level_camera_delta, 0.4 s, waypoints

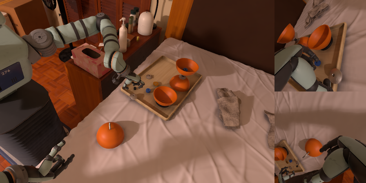R -164 484 188, 52 0 85, 15 98 -10, 45, tips 13 0 105, 13 78 106, 5 37 63. L 34 597 562, -1 100 0, -98 -1 -19, 32, tips 13 -9 92, 13 -70 94, 5 -37 63. Base. Camera 687, 7 74 67, 100 -9 0

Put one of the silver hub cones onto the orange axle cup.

R500500500500500500499t500501500i500500500m500500500 L505510511500495499525t499518512i500481510m500500500 B500500500
